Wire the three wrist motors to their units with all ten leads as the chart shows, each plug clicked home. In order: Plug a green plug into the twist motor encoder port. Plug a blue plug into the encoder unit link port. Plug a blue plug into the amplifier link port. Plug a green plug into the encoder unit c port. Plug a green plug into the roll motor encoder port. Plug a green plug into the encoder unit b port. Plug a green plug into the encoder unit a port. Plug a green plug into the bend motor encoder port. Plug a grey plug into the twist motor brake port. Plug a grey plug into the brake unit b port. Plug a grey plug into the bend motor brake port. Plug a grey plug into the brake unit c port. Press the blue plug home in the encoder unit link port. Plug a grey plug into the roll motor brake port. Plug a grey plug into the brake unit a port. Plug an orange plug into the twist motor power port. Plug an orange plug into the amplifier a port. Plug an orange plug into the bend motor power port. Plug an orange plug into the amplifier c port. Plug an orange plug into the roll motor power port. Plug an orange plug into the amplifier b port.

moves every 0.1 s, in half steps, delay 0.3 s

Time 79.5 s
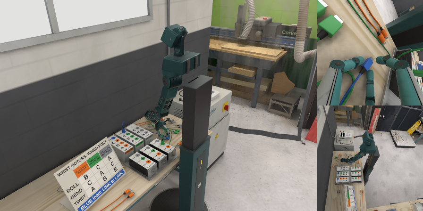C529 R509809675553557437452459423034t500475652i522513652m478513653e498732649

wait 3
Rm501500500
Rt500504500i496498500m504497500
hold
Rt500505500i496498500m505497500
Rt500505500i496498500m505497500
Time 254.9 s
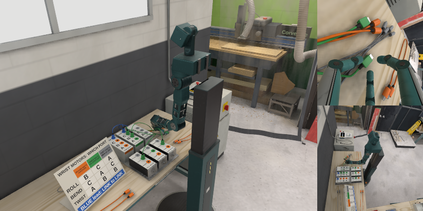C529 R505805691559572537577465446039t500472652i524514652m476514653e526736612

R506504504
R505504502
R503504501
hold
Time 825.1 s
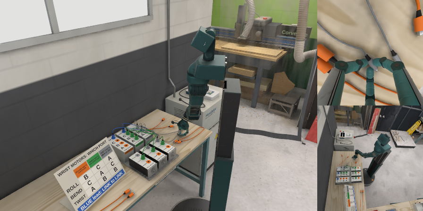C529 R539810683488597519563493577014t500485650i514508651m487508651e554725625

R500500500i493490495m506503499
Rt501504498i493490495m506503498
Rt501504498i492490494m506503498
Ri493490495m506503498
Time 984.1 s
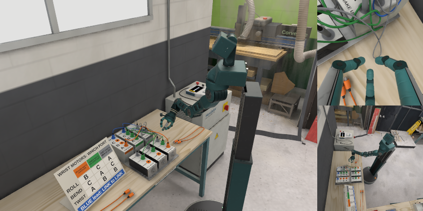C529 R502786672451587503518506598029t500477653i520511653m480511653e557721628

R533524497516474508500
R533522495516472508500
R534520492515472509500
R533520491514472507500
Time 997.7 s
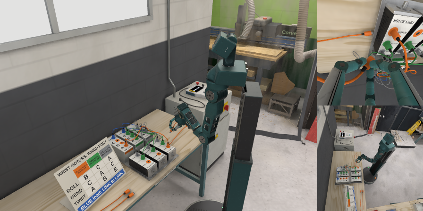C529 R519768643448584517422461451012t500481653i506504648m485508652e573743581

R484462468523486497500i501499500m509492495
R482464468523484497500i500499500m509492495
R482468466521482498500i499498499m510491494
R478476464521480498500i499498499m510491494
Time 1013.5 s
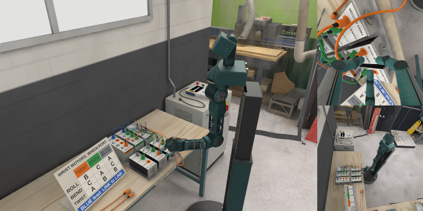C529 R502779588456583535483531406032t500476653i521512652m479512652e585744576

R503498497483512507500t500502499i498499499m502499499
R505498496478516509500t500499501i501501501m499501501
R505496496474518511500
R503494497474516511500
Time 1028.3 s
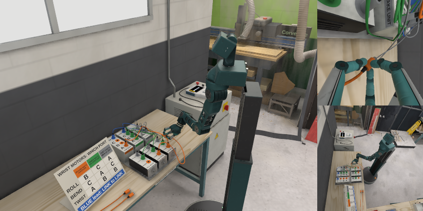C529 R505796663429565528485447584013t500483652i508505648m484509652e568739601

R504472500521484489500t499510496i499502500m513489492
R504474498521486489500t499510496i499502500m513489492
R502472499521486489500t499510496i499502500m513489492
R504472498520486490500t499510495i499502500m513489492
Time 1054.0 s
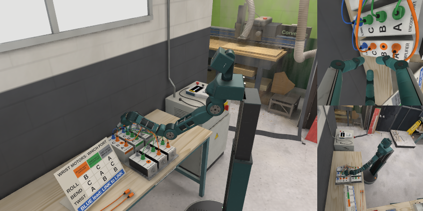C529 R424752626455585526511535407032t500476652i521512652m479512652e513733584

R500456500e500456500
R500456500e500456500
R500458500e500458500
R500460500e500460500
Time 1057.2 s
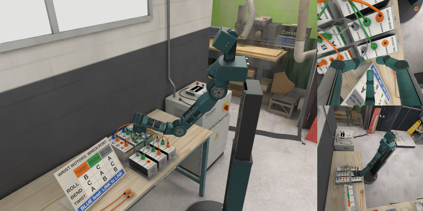C529 R461757590499600505500505400032t500476652i521512652m479512652e525718572

R503524501499516503500
R502510499
R500502500
hold
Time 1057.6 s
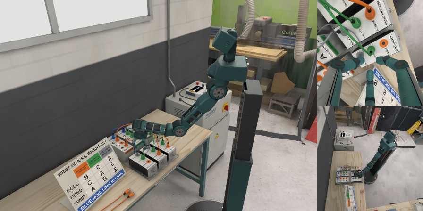C529 R462768589498600502482502402032t500476652i521512652m479512652e525719572

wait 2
R500504500
R500508500
R501512502
R501512502
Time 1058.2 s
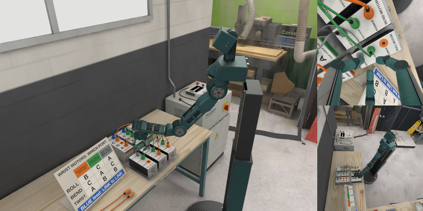C529 R462769589498600502480502402032t500476652i521512652m479512652e525719572

R501512502
R502512499
R502512499
R502512499
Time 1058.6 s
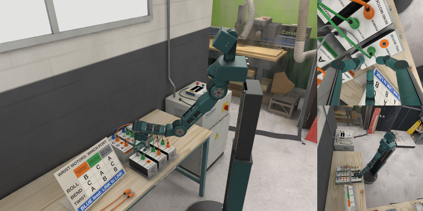C529 R462771590498600502480502402032t500476652i521512652m479512652e526719572

R500512500
R500512500500498500500
R501510502
R501510502
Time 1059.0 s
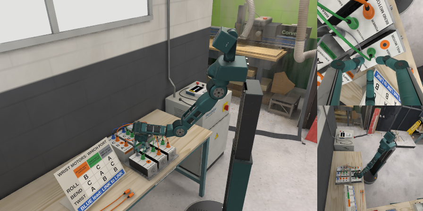C529 R462774590498600502480502402032t500476652i521512652m479512652e526719572

R501510502
R500510500
R501512502
R501512502
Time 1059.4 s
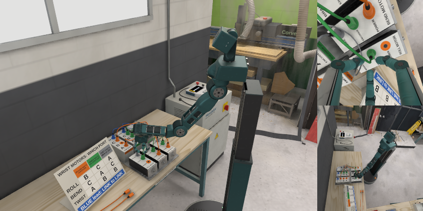C529 R463776590498600502481502402032t500476652i521512652m479512652e526719572

R502510499
R502512499
R502512499
R502512499
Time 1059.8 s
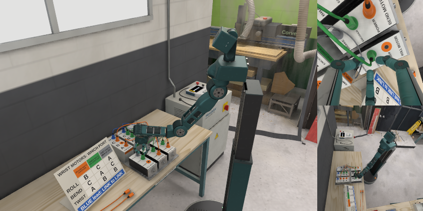C529 R463779590498600502481502402032t500476652i521512652m479512652e526719573

R501510497
R501512497
R499512498
R499510498
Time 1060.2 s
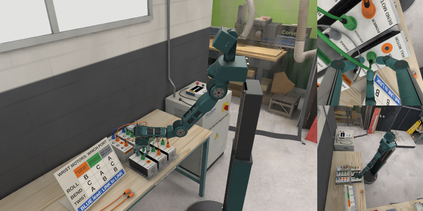C529 R463781590498600502481502402032t500476652i521512652m479512652e527720573

R499510498
R502510499
R501510502
R501510502
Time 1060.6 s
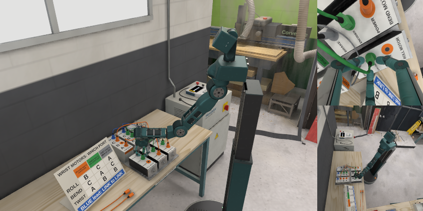C529 R463783589498600502481502402032t500476652i521512652m479512652e527720572

R500508500
R500508500
hold
hold
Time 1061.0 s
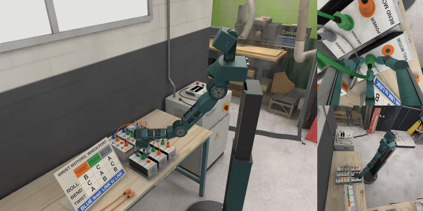C529 R463786589498600502481502402032t500476652i521512652m479512652e526719572

hold
Rt500504500i496498500m504498500
hold
Rt500504500i496498500
Rt500499500i496498500m504498500
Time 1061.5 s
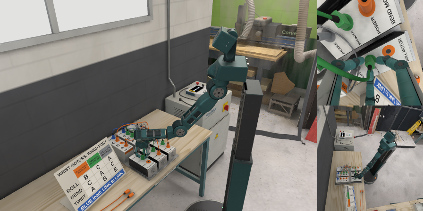C529 R463787589498600502481502402032t500476652i521512652m479512652e526719572

Ri496498500m499500500
Ri496498500
Ri496498500
Ri496498500
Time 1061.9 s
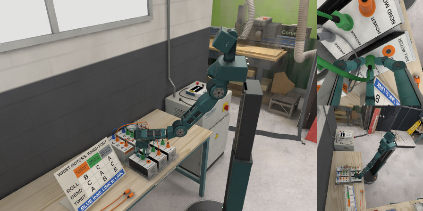C529 R463787589498600502481502402025t500479652i517510652m482511653e526719572

Ri496498500
Rt500502500i498499499m502499500
Rt500506498i493496496m508495497
Rt500508497i490494494m510494495
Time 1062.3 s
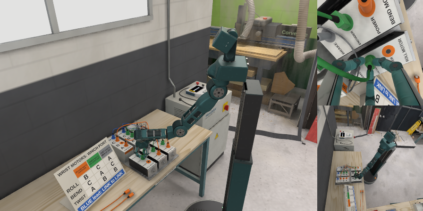C529 R463787589498600502481502402023t500477652i512507653m481511652e526719572

Rt500509496i488493493m511493494
Rt500510495i487492492m513493493
Rt500511495i486492491m513492493
hold
Rm514492493
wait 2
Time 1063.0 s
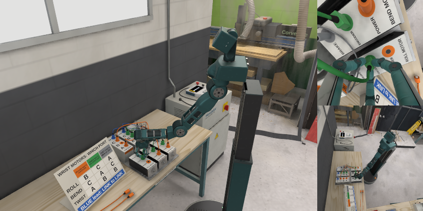C529 R463787589498600502481502402018t500480652i511506652m483510652e526719572

R499498503t500511495i485491491m515491492
Rt500512495
Rt500513494i484491490m517490491
Rt500514493i482489488m519489489
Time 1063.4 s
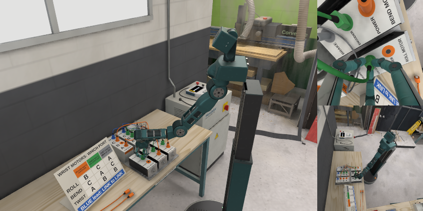C529 R463787589498600502481502402018t500480652i511506651m483510652e526719572

Rt500515493
hold
R499496503
R498494501
R500494500501500502500
R500492500
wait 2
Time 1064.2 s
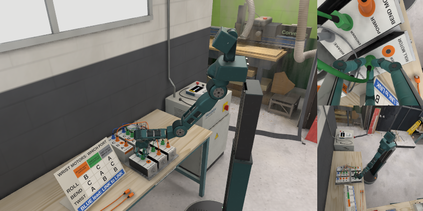C529 R463787589498600502481502402018t500480652i510506651m483510652e526719572

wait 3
R500496500
R500498500
R500500500
R500502500t500512495i486492492m515491492
Rt500504499i495497498m505497498
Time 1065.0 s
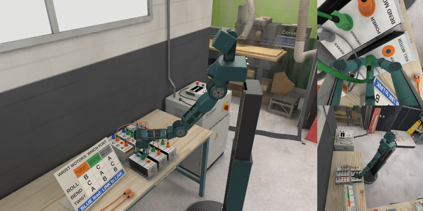C529 R463787589497600502481502402017t500480652i510506651m483510652e527720572

Rt500499500i501500500m499500500
Rt500499500i501501500m499501500
Rt500498499i501501499m499501499
Ri502501500m498501500
Rt500498500
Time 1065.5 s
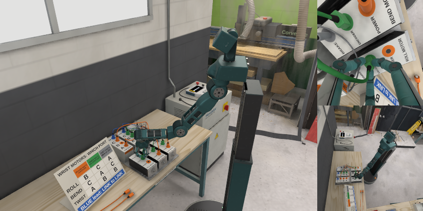C529 R463787589497600502481502402021t500478652i512507652m482511652e526720572

Rt500499500i501501500
Rt500499500i504502500
R502494499i507504500
R503488501t500500501i506504501
R502484499
R502484499i502501501m499501501
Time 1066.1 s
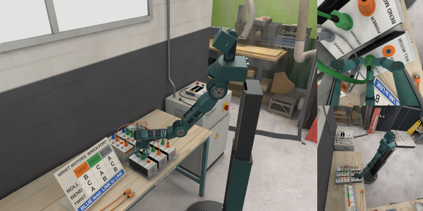C529 R463787589497600502481502402026t500476651i515509651m480512652e527720572

R500480500
R499476503
R497474503
R497474503
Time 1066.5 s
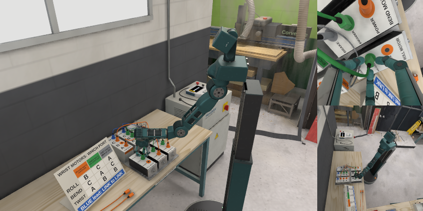C529 R463784589497600502481502402031t500476652i520512653m479512652e527720572

R498474501
R498474501
R497470497501496502500
R494464496502492506500
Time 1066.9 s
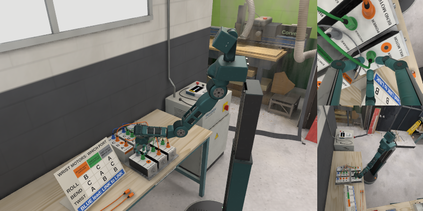C529 R463778590497600502481502402031t500476652i520512653m479512653e527720572

R495462493505492507500
R495462493505492507500
R491466489506488508500
R488472486508484510500
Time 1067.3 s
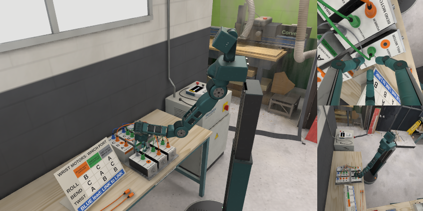C529 R462771589494600503485503401031t500476652i520512653m479512653e528721572

R488476486509482511500
R489476485508484514500
R489476485508484514500
R489476485509484511500
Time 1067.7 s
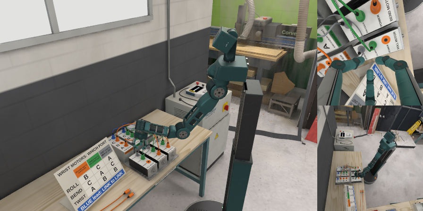C529 R460764587487599508494507400031t500476652i520512653m479512653e530722570

R492486492505490507500
R497496497502496504500
hold
hold
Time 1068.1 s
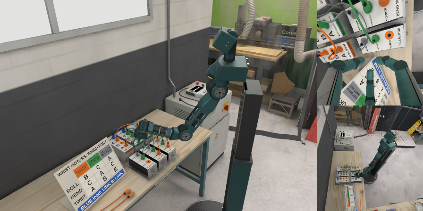C529 R457759584478597511504513401031t500476652i520512653m479512653e534724568

hold
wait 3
R500502500
hold
hold
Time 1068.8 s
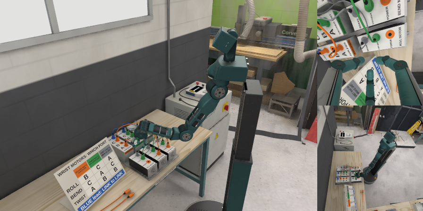C529 R457759584477597511505513401031t500476652i520512653m479512653e534725568

hold
R505510507496508495500
R510520513494514490500
R511526517492518486500
R511526517492518486500
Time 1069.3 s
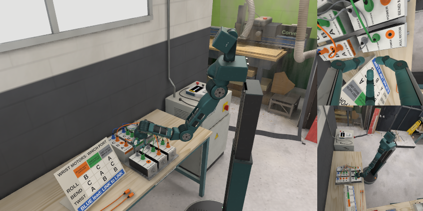C529 R457760584477597511505513401031t500476652i520512653m479512653e534725568

R512524514490516487500
R510524513491516489500
R508526510494512490500
R507526506497508493500
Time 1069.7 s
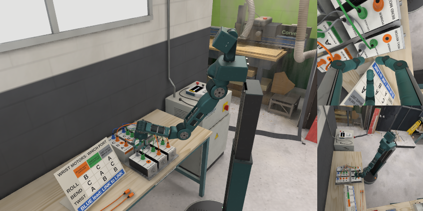C529 R460765587486599509494508400031t500476652i520512653m479512653e531723570

R506526504498506496500
R505526502497506497500
R503526503496506495500
R503526503
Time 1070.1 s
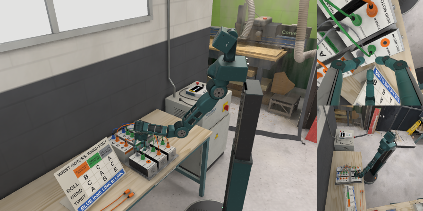C529 R462770589494600505486504401031t500476652i520512653m479512653e528721571

R503524503499502498500
R503524501
R501522502
R503520501
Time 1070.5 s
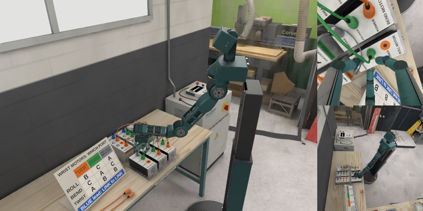C529 R463776589497600503482502402031t500476652i520512653m479512653e527720572

R502520499
R502522499
R502518499
R500512500
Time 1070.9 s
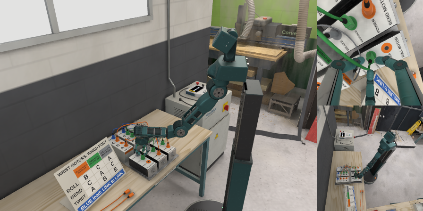C529 R463780590497600503482502402031t500476652i520512653m479512653e527720572

R500510500
R500510500
R500510500
R500508500
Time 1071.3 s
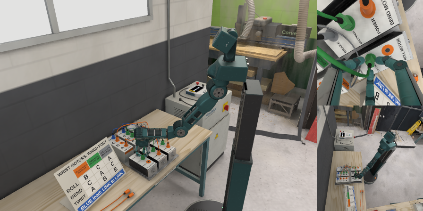C529 R463784590497600502482502402031t500476652i520512653m479512653e527720572

R501506502
hold
R500500500
hold
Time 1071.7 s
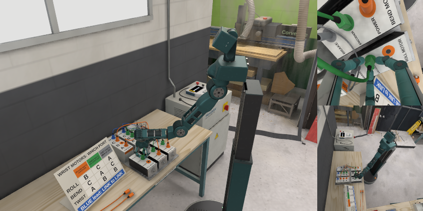C529 R463786590497600502482502402031t500476652i520512653m479512653e527720572

Rt500503500i497498500m503498500
R499500498t500505500i495497500m505497500
R498500496t500505500m505497500
Rt500501500i495497500m501499499
R501500497i495497500
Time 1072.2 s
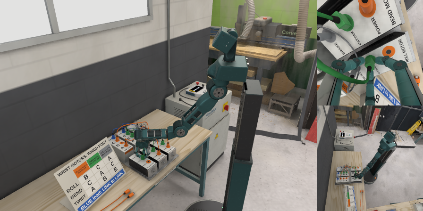C529 R463787590497600503482502402028t500478652i519511653m480512653e527720572

Ri495497500
Ri495497500
Rt500505498i495497497m506497498
Rt500512495i488493492m514492493
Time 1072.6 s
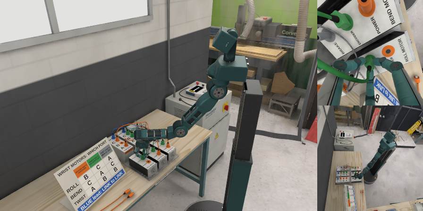C529 R463787589497600503482502402022t500479653i513508653m481511653e527720572

Rt500519491i481489486m522487488
Rt500519490i480488485m523487486
Rm522487487
Rt500518491i482489487
hold
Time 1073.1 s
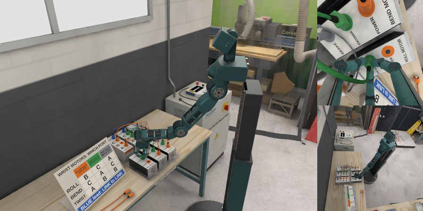C529 R463787589497600503482502402017t500480652i510506651m483510652e527720572

hold
hold
R498496501
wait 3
R500498500
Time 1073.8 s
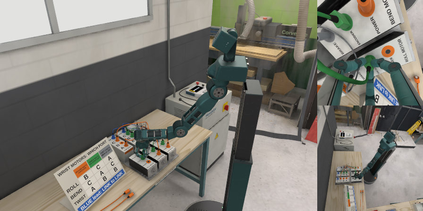C529 R463787589497600502482502402016t500481652i509505651m483510652e527720572

R500500500
hold
R499502498
hold
R500504500
R500506500i483490488m521486486
Rt500518491m521486487
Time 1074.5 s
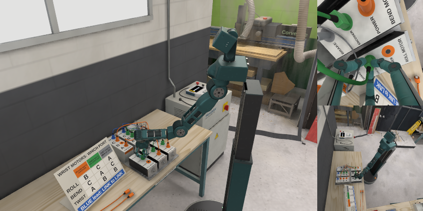C529 R463787589497600503482502402016t500481652i509505651m483510652e527720572

R500508500m521486487
Ri483490489m521486487
R500510500m521486487
Rm521486487
